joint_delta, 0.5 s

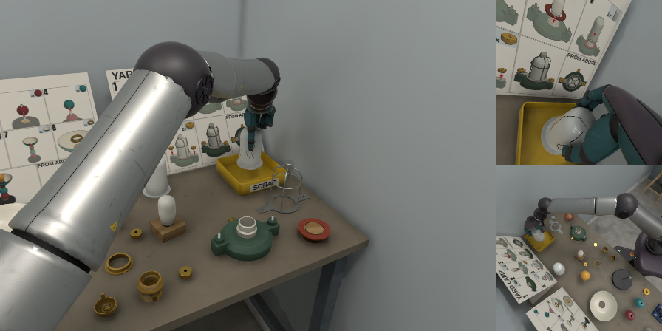R joints -4 62 3 41 14 43 -28, 804 125 119, -1 0 -100, 90 43 -1, 51, tips 15 9 124, 24 75 125, 6 75 125, -10 43 56, -22 42 51. Torso joints 587. Camera 6 -278 558, 77 39 -50, 48 -87 6

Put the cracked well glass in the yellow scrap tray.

R503523505509502467490486t501515499i499492499m500492498r500500500l500500500
